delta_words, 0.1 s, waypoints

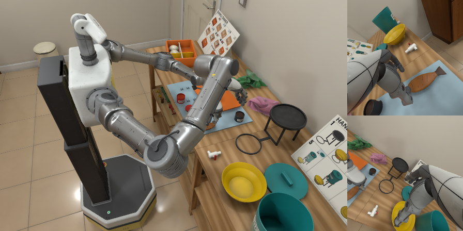R 214 678 729, 0 100 0, 96 0 28, 104, tips 9 -10 133, 25 112 135, 7 113 135, -11 113 131. L 211 989 930, 0 100 0, -33 0 95, 28, tips 15 -20 122, 16 -82 124, 7 -47 80, -11 -44 72. Base. Camera 1919, 0 72 69, 100 0 0

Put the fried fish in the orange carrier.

R right 0 tipaway 0 L right 3 down 48 near 1t500500500i500501500m500500500r500500500 B500500500
